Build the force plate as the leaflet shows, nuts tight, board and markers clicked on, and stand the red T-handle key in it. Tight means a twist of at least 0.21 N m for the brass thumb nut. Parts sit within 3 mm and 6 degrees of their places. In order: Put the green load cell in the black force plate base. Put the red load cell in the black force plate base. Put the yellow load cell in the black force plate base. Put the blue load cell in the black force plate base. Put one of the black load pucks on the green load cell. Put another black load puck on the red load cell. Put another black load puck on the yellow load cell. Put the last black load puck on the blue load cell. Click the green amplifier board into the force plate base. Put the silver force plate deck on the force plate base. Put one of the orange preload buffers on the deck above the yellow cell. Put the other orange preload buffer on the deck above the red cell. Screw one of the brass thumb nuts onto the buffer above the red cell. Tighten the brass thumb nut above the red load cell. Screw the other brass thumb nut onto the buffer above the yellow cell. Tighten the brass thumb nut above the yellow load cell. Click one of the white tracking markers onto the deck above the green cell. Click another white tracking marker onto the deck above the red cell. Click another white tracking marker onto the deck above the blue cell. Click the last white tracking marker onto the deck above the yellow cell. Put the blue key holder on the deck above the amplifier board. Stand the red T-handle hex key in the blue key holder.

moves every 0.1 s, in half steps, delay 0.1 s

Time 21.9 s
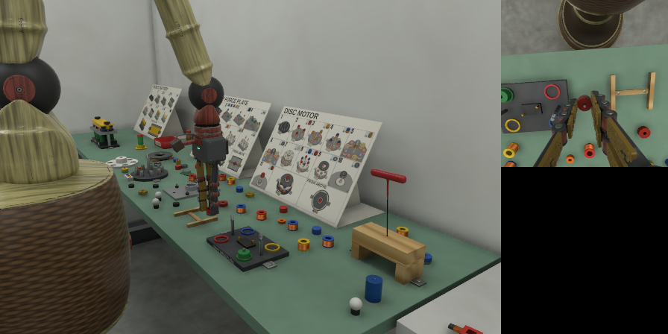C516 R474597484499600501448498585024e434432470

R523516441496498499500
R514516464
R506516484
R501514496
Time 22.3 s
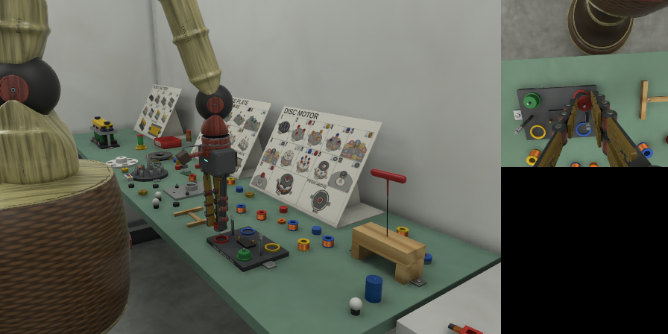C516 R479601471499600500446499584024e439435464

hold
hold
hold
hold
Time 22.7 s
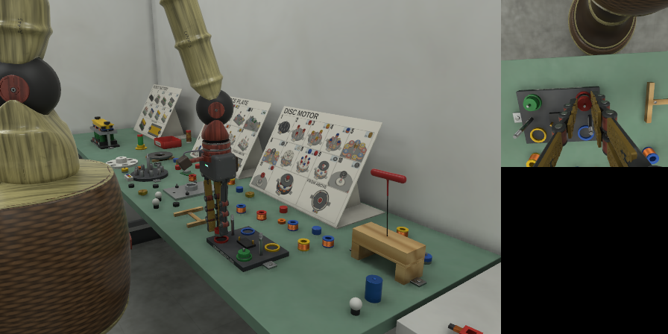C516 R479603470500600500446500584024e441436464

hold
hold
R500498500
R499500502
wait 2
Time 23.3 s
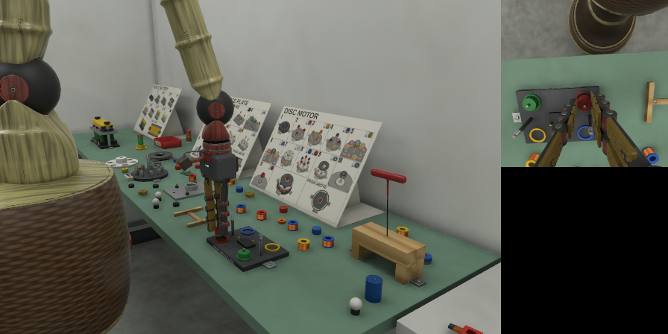C516 R479604471499600500446500584024e441437464

hold
R501500498
R503504495
R501510498
R500512498
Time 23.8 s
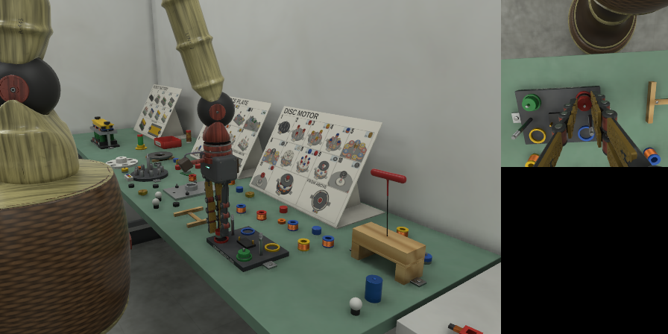C516 R480605470499600500446500584024e442437464

R500510498
R500508498500500498512
hold
hold
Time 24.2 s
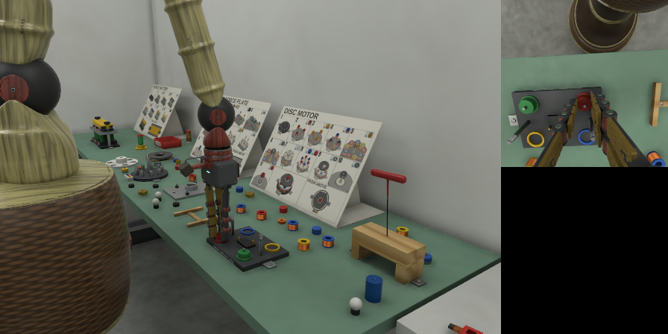C516 R480607470500600500447500585024e444439464

hold
hold
hold
Re518500500
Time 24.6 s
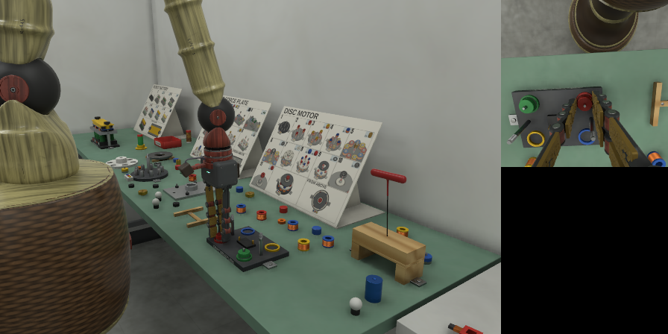C516 R480607470500600499447500584032e444439464

hold
hold
hold
hold
R498486500
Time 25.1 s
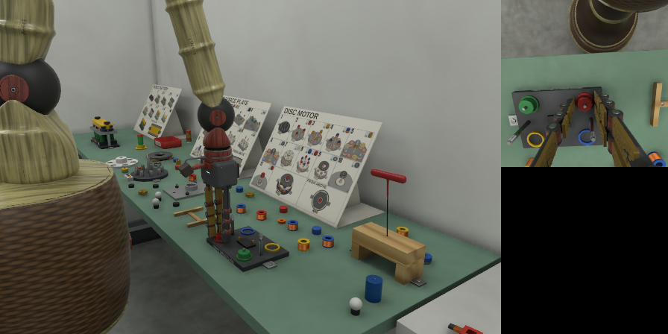C516 R480607470500600500447500584036e445439464

R496474501
R493460506502498500500
R485456516500496502500
R473458540500490500500
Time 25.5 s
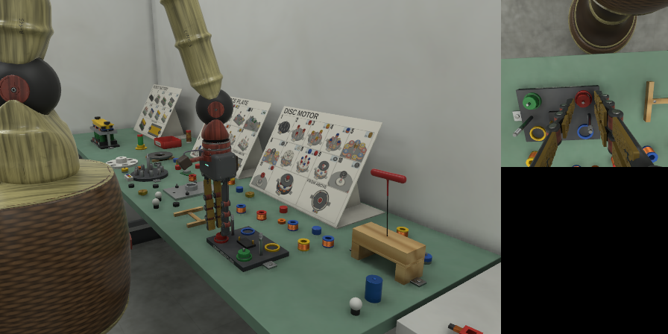C516 R479602471500600500446500584036e441436464

R458464566500484500500
R442472584500478500500
R434476594500474502503
R431482597502472501500
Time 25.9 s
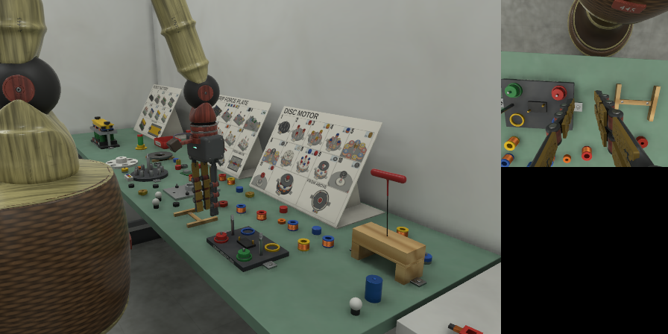C516 R470595485501600499436501577036e431430470

R431484597502474501500
R428488594502474501500
R426488594502474501504
R424490593503474503500
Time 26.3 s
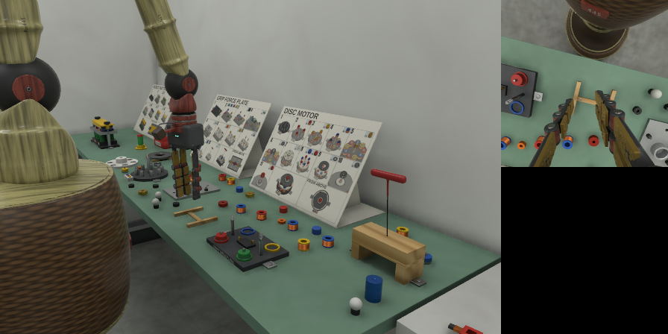C516 R456593505501600498422502563040e421427479

R424492593503474503500
R421494591503472503500
R421494591505472503500
R419494590505474503500
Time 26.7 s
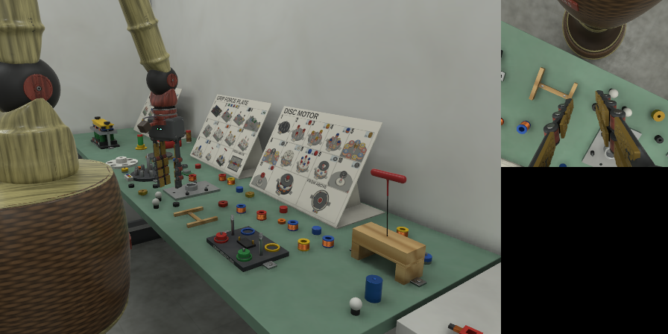C516 R440591524501600498412502547040e413427488

R418496588503474503500
R418496588503474503500
R419498590503474503500
R419498590502474501500
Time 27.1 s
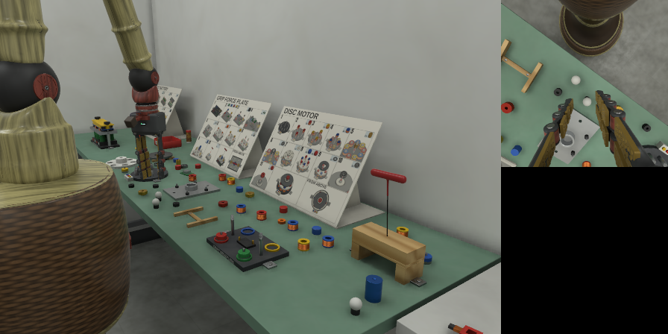C516 R423591542501600499405501530040e404428497

R421498589500474502500
R421500591503474503500
R423500591503472503500
R426502592503472503500
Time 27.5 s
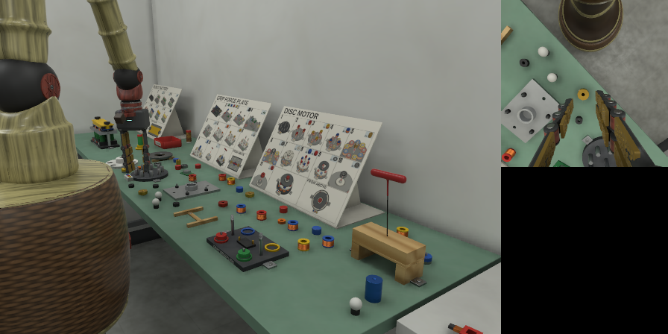C516 R406591561501600499401501511040e397431507

R429502596500474502500
R432504599500474502500
R434504601502474501500
R441506603503474503500
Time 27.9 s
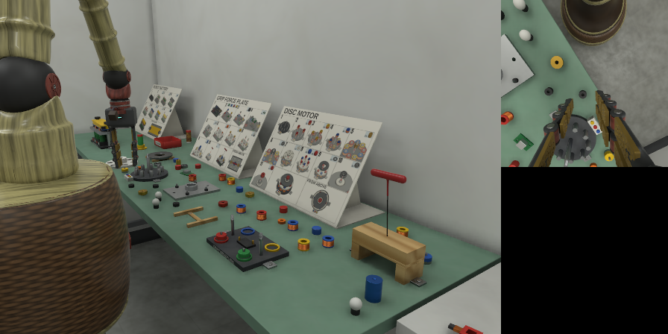C516 R392593581501600499400501492040e389437518

R447506604503474503500
R454508608502474501500
R463512608502474501500
R471516608502476501500
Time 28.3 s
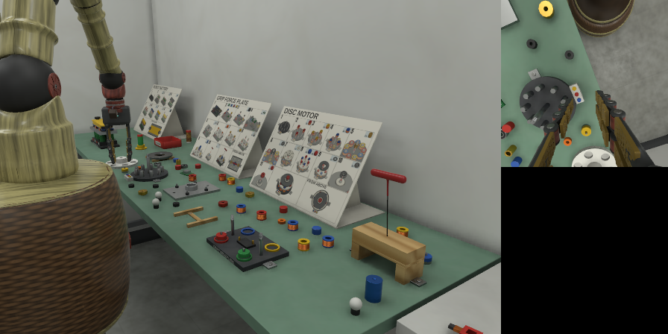C516 R381595603500600499404500474040e384446530

R479518600502478501500
R486516579502484500500
R493516557502488500500
R497514532504492501500
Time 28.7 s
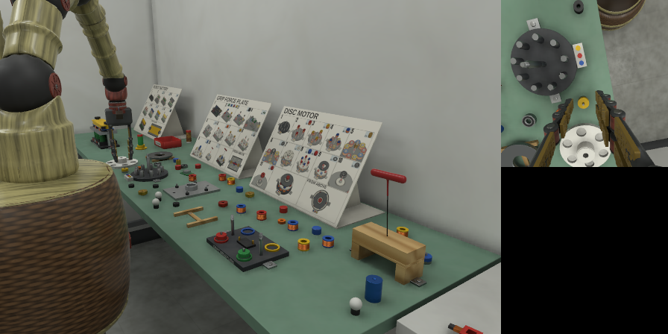C516 R376599622500600498408500460040e381458543

R499512515
R501506504
hold
hold
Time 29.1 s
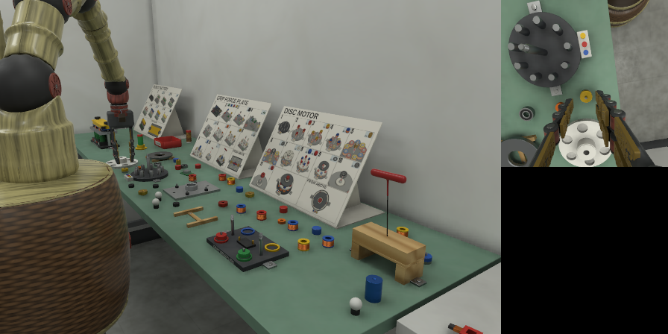C516 R376602626500600500409500458040e381462546

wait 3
R499496496
hold
R499494496
hold
hold
R497504497
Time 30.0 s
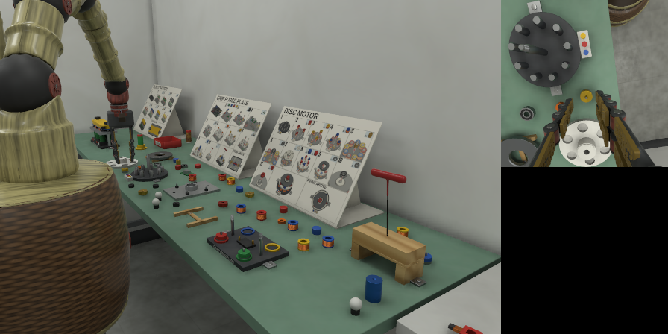C516 R376602626500600500409500458040e381462546

R497512495
R495524495
R495530495
R497530495
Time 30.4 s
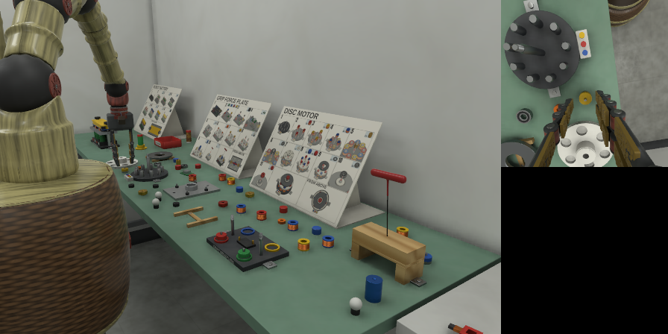C516 R376605625500600500409500458040e381464547

R499522496500498500460
R500510498
hold
hold
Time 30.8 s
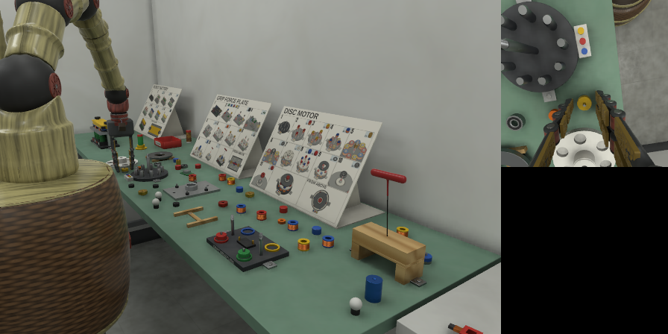C516 R376610625500600500410500457039e381467548

hold
hold
hold
hold
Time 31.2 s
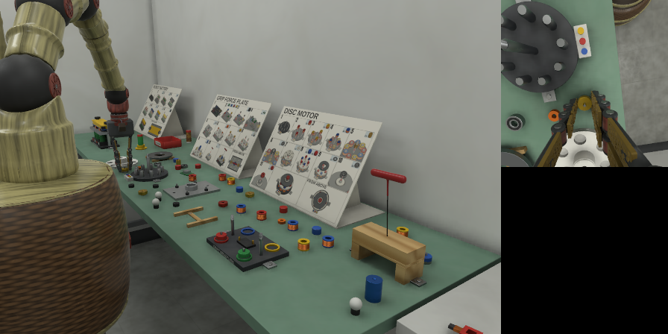C516 R376610625500600500410500457024e381467548

R499488496
R500476492500502500500
R503464477500504500500
R508458457500508500500
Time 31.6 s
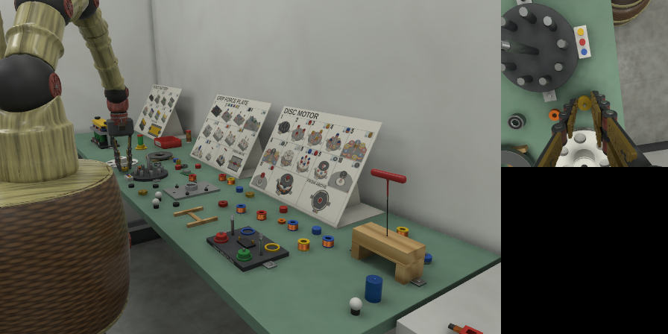C516 R376609625500600500409500458024e381466547

R517458428500512500500
R525462407498516499500
R533466397498520499500
R540472395498520500500
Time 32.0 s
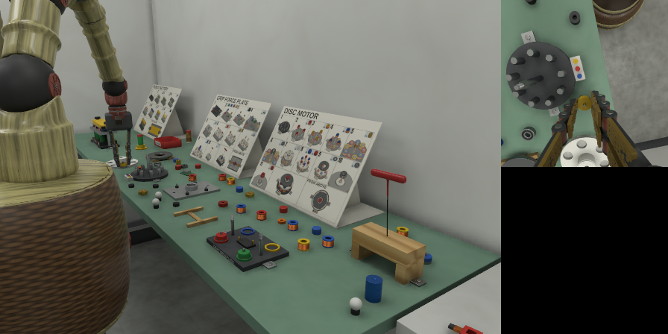C516 R379601612500600501406500465024e383454538

R547476396498520500500
R551478397498522500500
R556478400498522499500
R561480403498522499500
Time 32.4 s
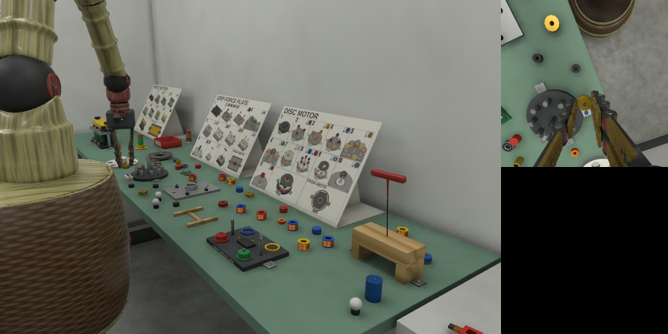C516 R389596591499600501402499480024e388443526

R566482406498522499500
R568482407498522499500
R572484408498522499500
R575484412498522499500
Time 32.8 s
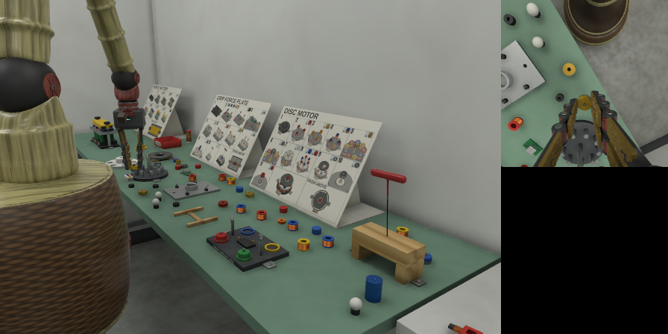C516 R403593572499600500400499496024e395435514

R576486414500522498500
R578488415500522498500
R578490415498522499500
R581488417498522499500
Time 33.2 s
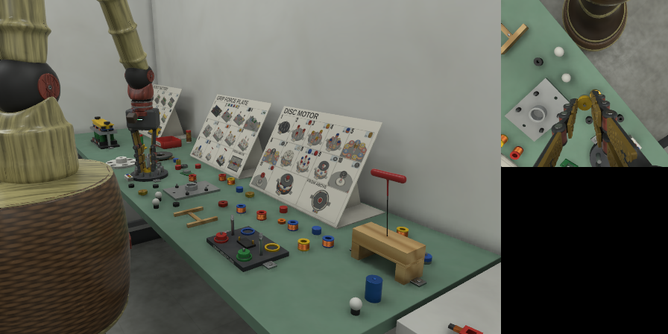C516 R419590554499600501401499512024e402430502

R583490418498522499500
R583490418497522497500
R583492418497522497500
R581492417497522497500
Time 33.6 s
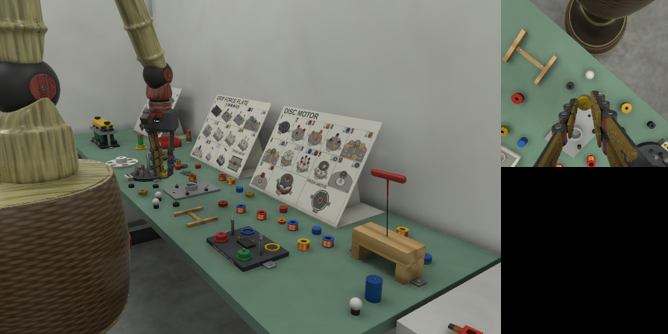C516 R436589538499600501404499527024e409428493

R582494416498522499500
R582494416498522499500
R582496416498522499500
R582496416497522497500
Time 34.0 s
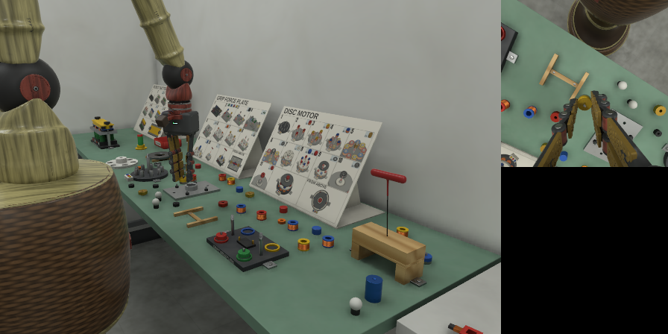C516 R453588521499600501409499542024e417427485

R580496415497522497500
R580498415497522497500
R580498413498522499500
R580500413498522499500
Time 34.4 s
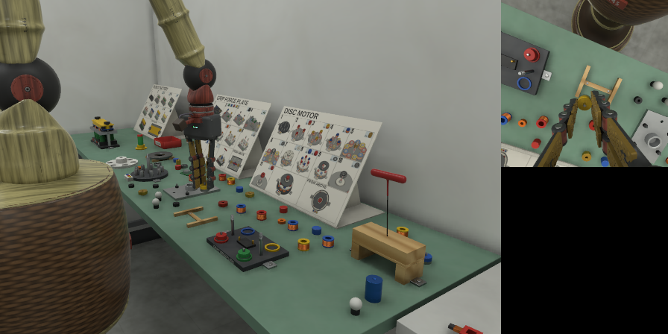C516 R470588504499600501417499556024e424427477

R579502411498522499500
R577506411498522499500
R577508409498522499500
R575510410497522497500
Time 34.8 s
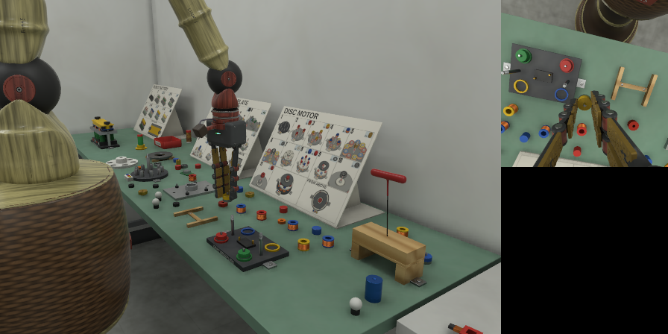C516 R486589487499600501427499568024e434430470

R572514408497522497500
R569520411498522499500
R565530418498520499500
R557536429498516499500
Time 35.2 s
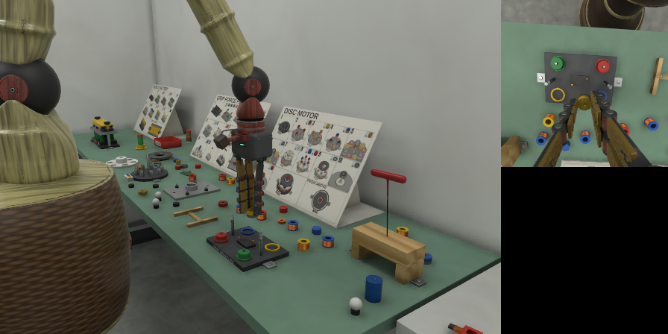C516 R501592469499600501439499579024e444435461

R538540452498510499500
R521536474500506498500
R506528492
R502516500
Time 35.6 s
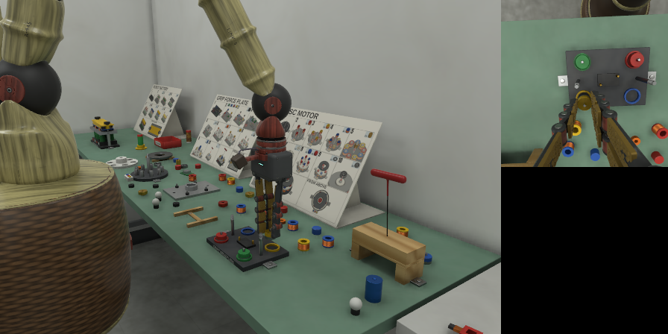C516 R510601458499600500446499584024e453442456

R498506500
hold
hold
hold
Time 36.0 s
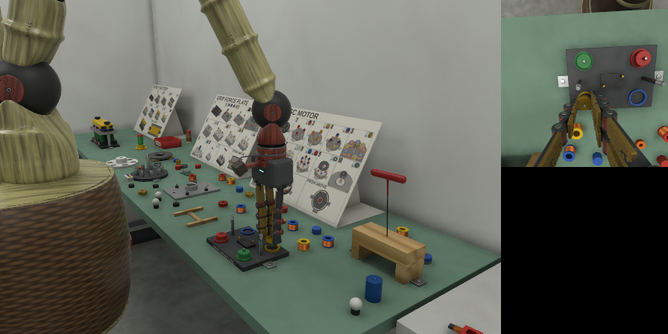C516 R510603458500600500446500584024e455444456

hold
R499498502
R497498505
hold
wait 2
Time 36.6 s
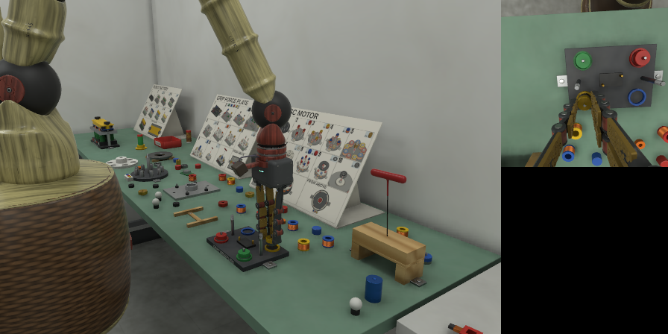C516 R510604458500600500446500584024e455444456

R498500500
R500504502
R501510504
R499512504
R499512502
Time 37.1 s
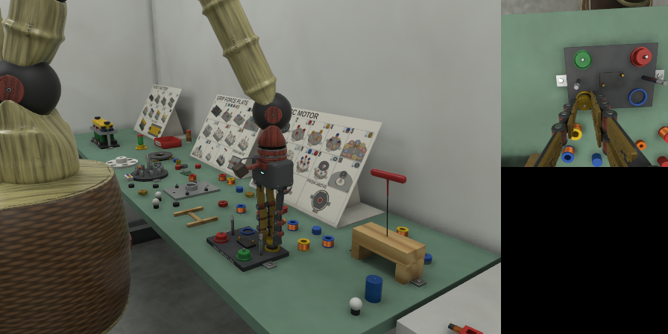C516 R510605459500600500446500584024e456445457

R498508500500500498512
Re519506504
hold
hold
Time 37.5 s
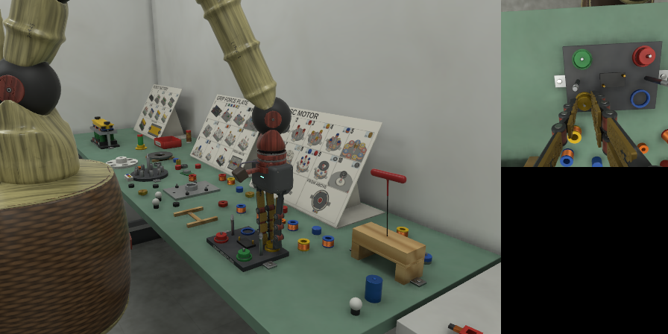C516 R510607459500600500446500584024e457446457

hold
hold
hold
hold
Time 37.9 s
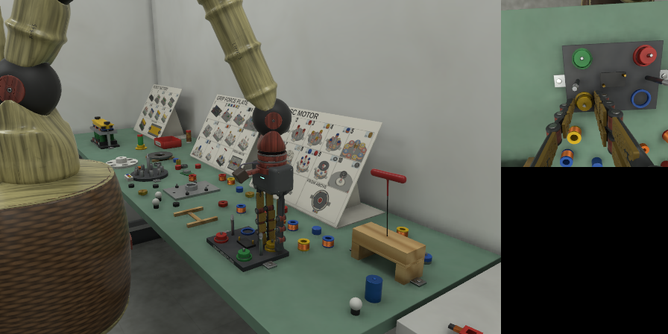C516 R510608459500600500446500584036e458446457

hold
hold
R498486500
R498474500
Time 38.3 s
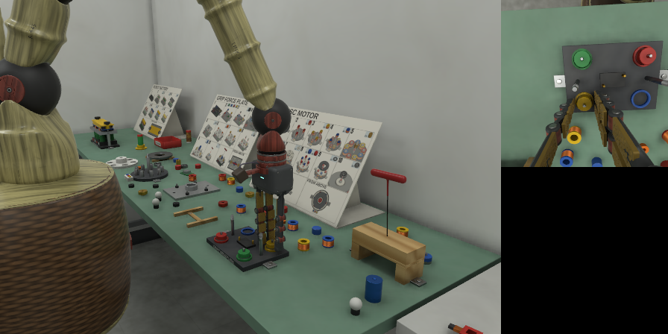C516 R510607459500600500446500584036e458446457

R504460499500504500500
R510452498500510500500
R522452497500520500500
R534460496500528500500
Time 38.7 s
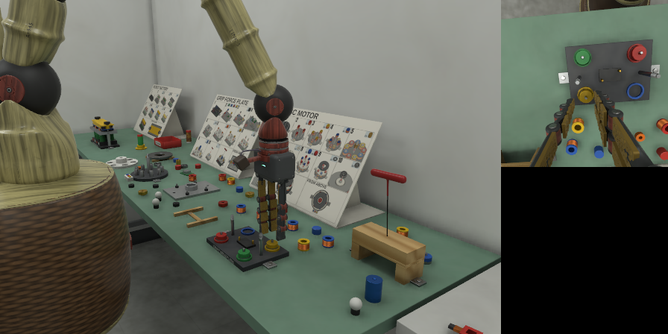C516 R512600459500600500450500587036e454442457

R546466495500534500500
R549470496500538502503
R549474498500540500500
R549476500500540500500
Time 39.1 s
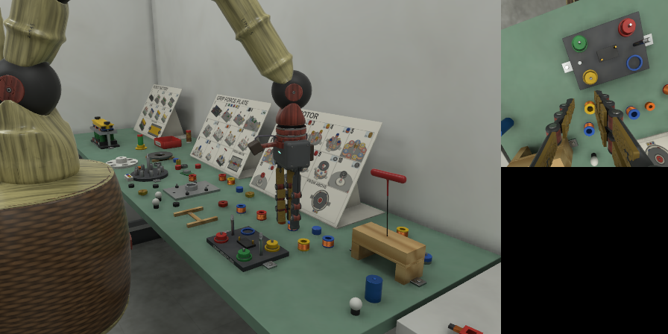C516 R522593458500600500474500596036e455441456

R548478505500538500500
R551478508500538500500
R550482510500538498500
R551482514500538498500
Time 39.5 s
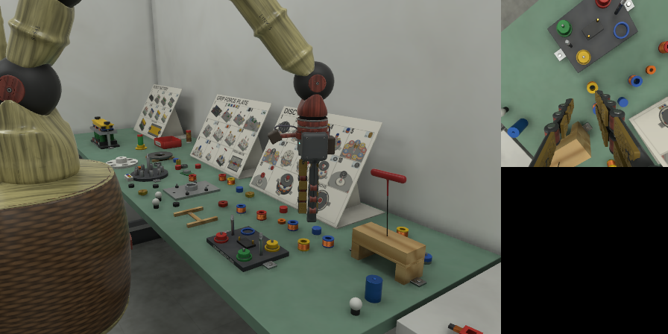C516 R533589459499600500502500600039e459443457

R551484516501538498500
R554484518501540498500
R552486520500540500500
R553488522500538500500
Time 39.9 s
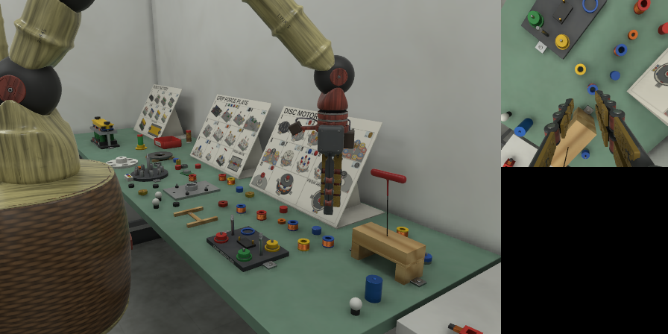C516 R544587463500600500530500595039e464447458

R553488524500538498500
R551490523500538498500
R553490522501538498500
R552492520501538498500
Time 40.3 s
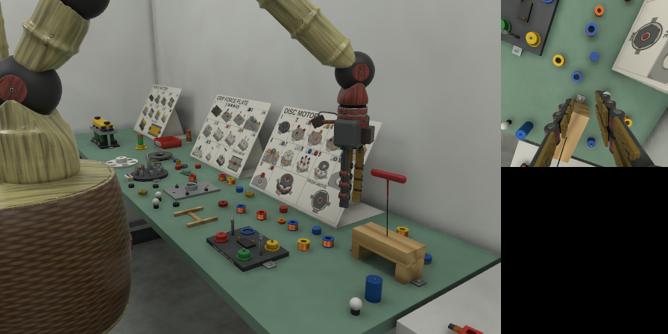C516 R556585468500600499555501583039e470452461

R552494518500538500500
R551494516500538500500
R552496512501540498500
R549498509501540498500
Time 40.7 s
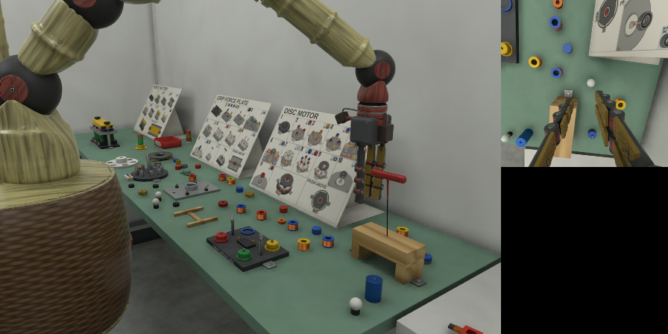C516 R567585471499600500576501565039e476460463

R548500501500538498500
R548502493500538498500
R547504482500538498500
R543506473500538498500
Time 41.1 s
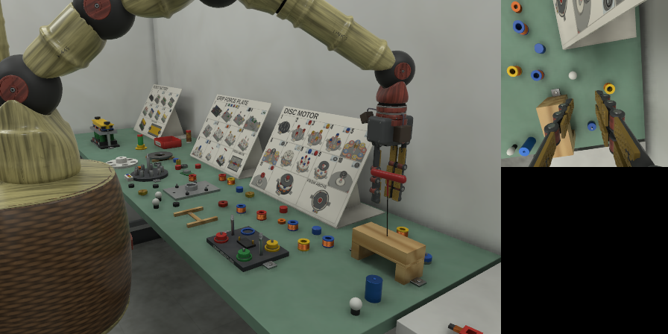C516 R578586471499600500591501541039e482468463

R540510461501538498500
R539514449501540498500
R537522433500538500500
R533530424500536500500
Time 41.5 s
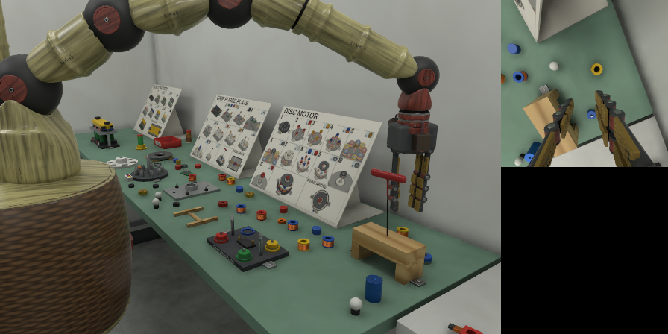C516 R587589462500600500599500513039e488478459

R526540428500530498500
R516540438500524498500
R507534461500514498500
R501526479500506498500
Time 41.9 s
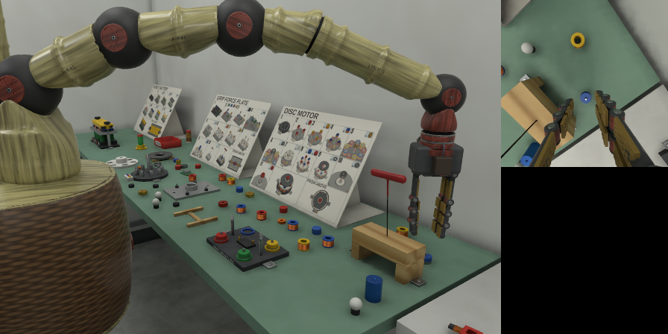C516 R593598448499600501600501493039e493492451

R499516494
R496512499498500499500
hold
R496498501
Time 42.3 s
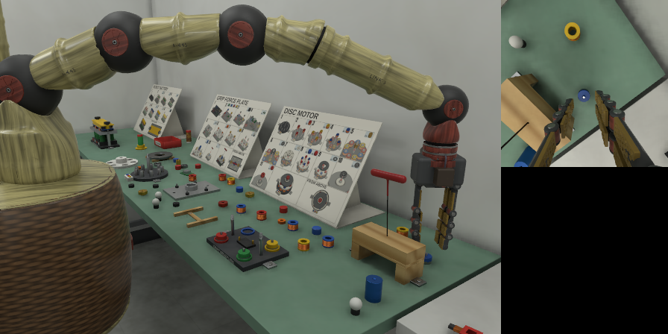C516 R593602446500600500600500491039e494496450

hold
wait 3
R494494501
hold
R494494501
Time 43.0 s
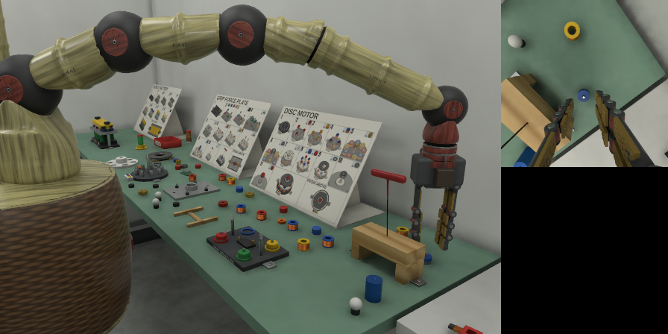C516 R593602446500600500600500492039e494496450

hold
hold
R497504503
R495512503
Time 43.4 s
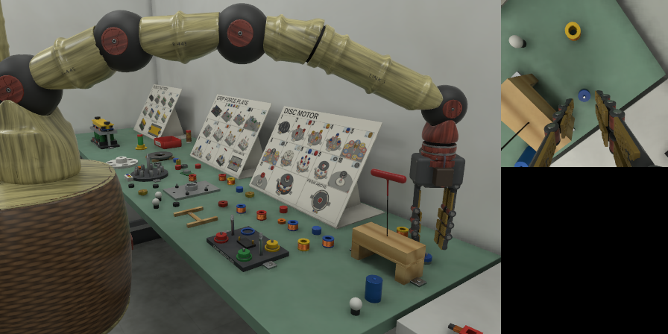C516 R593602446500600500600500492039e494495450

R493524504
R495530505
R495530505
R497522503500502498461
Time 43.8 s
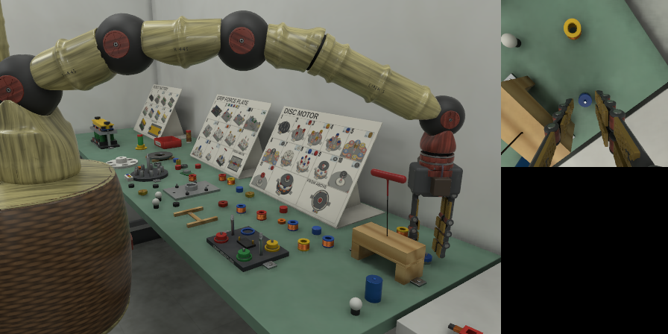C516 R593608447499600500600501492039e494498450

R496510501
R496502499
hold
R496496501
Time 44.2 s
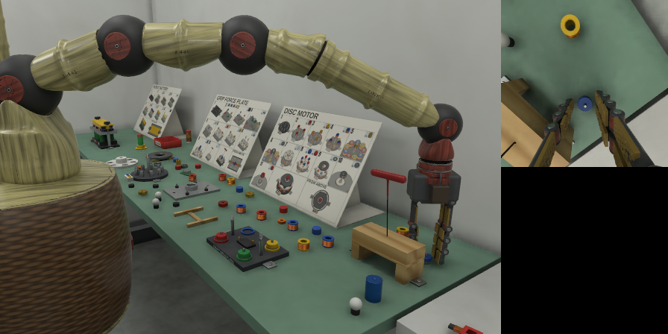C516 R593611447500600500600500491038e495500450

hold
hold
hold
hold
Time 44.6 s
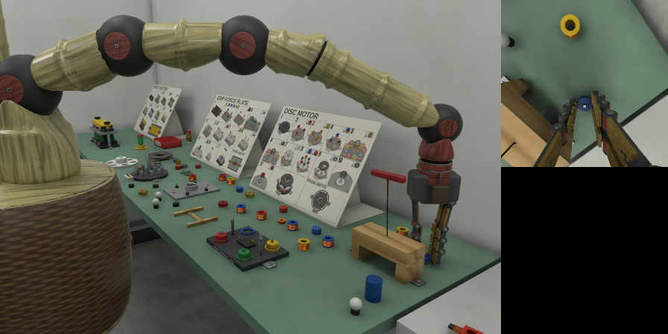C516 R593611447500600500600500491024e495500450

R496484501
R494472501
R493448506500498500500
R487430515500496502500
